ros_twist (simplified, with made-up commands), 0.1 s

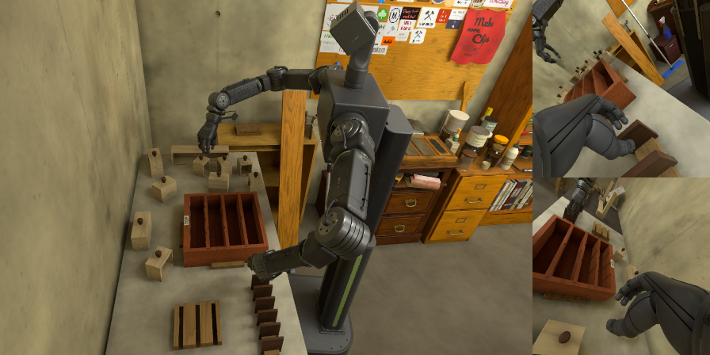R 526 -163 230, 0 0 -100, 36 93 0, 30, tips 13 18 105, 20 61 105, 5 61 105, -8 34 55, -18 33 50. L 286 321 79, 0 0 -100, -19 98 0, 24, tips 13 -21 104, 20 -58 105, 5 -58 105, -8 -34 56, -17 -33 50. Base. Camera 338 1079 1068, -3 -79 -61, -100 -2 9

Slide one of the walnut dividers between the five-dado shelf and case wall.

right_twist: {linear: {x: 0.000, y: 0.000, z: 0.000}, angular: {x: 0.00, y: 0.00, z: 0.00}}
right_gripper: {position: 0.030}
right_thumb: {thumb_x: 0.000, thumb_y: 0.000, thumb_z: 0.000}
right_index: {index_x: 0.000, index_y: 0.000, index_z: 0.000}
right_middle: {middle_x: 0.000, middle_y: 0.000, middle_z: 0.000}
right_ring: {ring_x: 0.000, ring_y: 0.000, ring_z: 0.000}
right_little: {little_x: 0.000, little_y: 0.000, little_z: 0.000}
left_twist: {linear: {x: 0.000, y: 0.001, z: -0.031}, angular: {x: 0.00, y: 0.00, z: 0.00}}
left_gripper: {position: 0.017}
left_thumb: {thumb_x: 0.000, thumb_y: 0.000, thumb_z: 0.000}
left_index: {index_x: 0.000, index_y: 0.000, index_z: 0.000}
left_middle: {middle_x: 0.000, middle_y: 0.014, middle_z: 0.000}
left_ring: {ring_x: 0.000, ring_y: 0.000, ring_z: 0.000}
left_little: {little_x: 0.000, little_y: 0.000, little_z: 0.000}
cmd_vel: {linear: {x: 0.000, y: 0.000}, angular: {z: 0.00}}
